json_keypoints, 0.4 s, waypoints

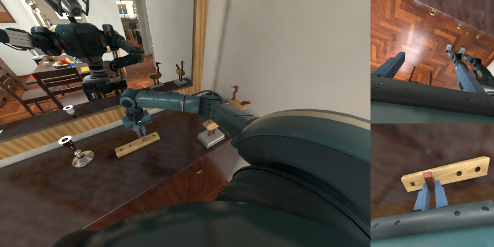R 552 -164 76, 8 -1 -100, 14 99 0, 13. L 288 499 280, 0 0 -100, 0 -100 0, 110. Base. Head -41 42. Camera 92 -54 525, 56 -48 -67, -65 -76 0
{"right": {"points": [542.5, -163.3, 195.5, 549.3, -180.4, 75.7, 554.0, -148.1, 75.9]}, "left": {"points": [288.2, 499.4, 399.8, 288.4, 434.4, 279.7, 288.4, 564.4, 279.8]}, "base": [0.0, 0.0, 0.000], "head": [-0.709, 0.733]}

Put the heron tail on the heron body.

{"right": {"points": [520.9, -198.4, 280.4, 521.4, -210.3, 160.6, 531.4, -193.0, 160.6]}, "left": {"points": [288.5, 499.4, 399.6, 288.6, 434.4, 279.6, 288.6, 564.4, 279.7]}, "head": [-0.708, 0.733]}
